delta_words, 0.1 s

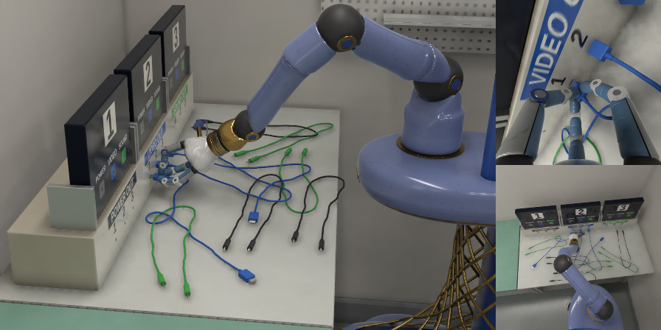R -196 798 1655, -82 56 14, 55 83 -9, 10, tips 0 -7 141, 15 3 144, -17 3 144. Base. Camera 1645, 0 42 91, 100 -1 0

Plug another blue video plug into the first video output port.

R left 5 close 10t500501500i485498493m515497493 B500500500
